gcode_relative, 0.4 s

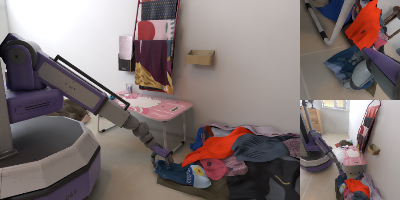R 478 -397 16, 1 -1 -100, 49 -87 1, 56, tips 14 12 122, 21 83 123, 4 83 123, -13 83 120, -28 84 106. Camera -378 -853 622, 82 52 -26, 54 -84 3

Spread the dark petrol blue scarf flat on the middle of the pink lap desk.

G91 G1 X0.0 Y0.0 Z0.0 A0.0 B0.0 C0.0 S42.3
M100 (thumb) 0.5 7.9 -1.2
M100 (index) 0.0 -9.3 0.0
M100 (middle) -0.2 -7.6 -0.2
M100 (ring) 0.0 -8.3 0.0
M100 (little) -0.1 -8.5 1.9
